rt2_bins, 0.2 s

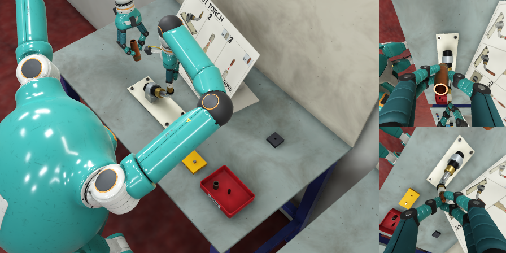R 449 74 1021, 5 7 -100, 68 73 9, 0, tips 0 -9 144, 12 10 146, -12 0 144. L 414 243 1027, 0 -26 -97, 100 0 0, 13, tips 0 16 145, 12 -12 146, -12 -16 146. Base. Camera -132 -826 2233, 35 47 -81, 82 -57 2

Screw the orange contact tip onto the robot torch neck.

0 127 128 129 128 128 97 255 128 128 128 128 128 128 128 128 128 128 128 128 128 128 128 255 128 128 128 128 128 128 128 128 128 128 128 128
